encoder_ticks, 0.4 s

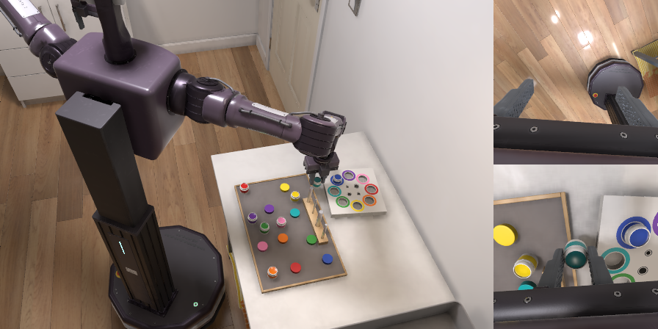R joints 67 94 -104 97 -54 -2 -122, 299 -529 63, 0 0 -100, 56 -83 0, 31. L joints -20 124 16 103 -75 29 118, 436 422 342, 0 0 -100, 0 -100 0, 110. Torso joints 819. Base. Camera -688 -643 1302, 59 23 -77, 38 -92 2
2815,3120,868,3147,1438,2024,654,31,1817,3457,2232,3220,1200,2377,3389,110,819,0,0,2048

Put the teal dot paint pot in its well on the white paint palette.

2805,3100,893,3003,1421,2100,556,22,1816,3457,2231,3219,1200,2377,3388,110,819,0,0,2048
